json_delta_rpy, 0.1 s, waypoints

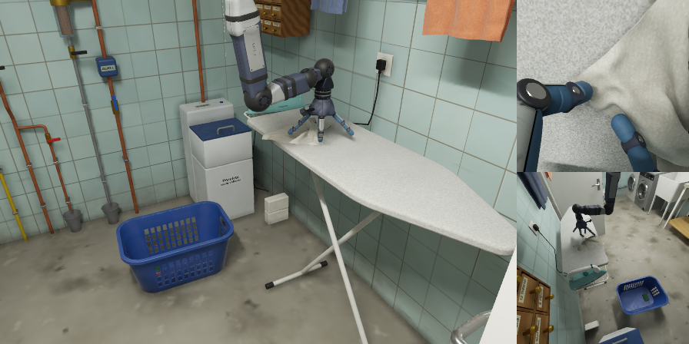R 302 -51 906, 0 0 -100, 70 72 0, 30, tips 0 -23 147, 114 0 130, 0 23 147, -114 0 129. Base. Camera -684 -971 1466, 53 71 -47, 79 -61 -2

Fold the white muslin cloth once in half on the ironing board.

{"arm": {"position": {"x": 0.5, "y": -0.3, "z": -12.1}, "rotation": {"roll": 0.0, "pitch": 0.1, "yaw": -0.3}, "thumb": {"thumb_x": 0.0, "thumb_y": -0.1, "thumb_z": 0.0}, "index": {"index_x": 1.5, "index_y": 0.0, "index_z": -0.6}, "middle": {"middle_x": 0.0, "middle_y": 0.9, "middle_z": 0.5}, "ring": {"ring_x": 0.1, "ring_y": 0.0, "ring_z": 0.1}}, "base": {"forward": 0.0, "left": 0.2, "turn_left": 0.0}}
